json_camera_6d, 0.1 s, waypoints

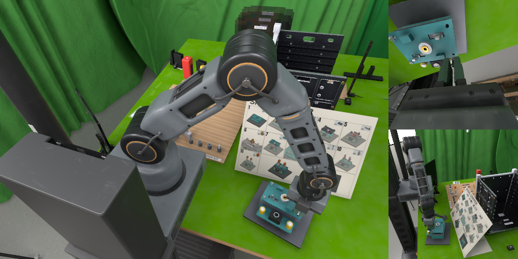R 316 232 738, 8 70 71, 82 37 -45, 8. Base. Camera 851, -7 -70 -71
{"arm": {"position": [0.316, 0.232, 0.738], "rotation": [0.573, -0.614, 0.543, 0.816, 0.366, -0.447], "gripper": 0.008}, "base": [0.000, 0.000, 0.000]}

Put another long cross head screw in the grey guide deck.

{"arm": {"position": [0.317, 0.233, 0.740], "rotation": [0.572, -0.621, 0.537, 0.816, 0.365, -0.447], "gripper": 0.000}, "base": [0.000, 0.000, 0.000]}
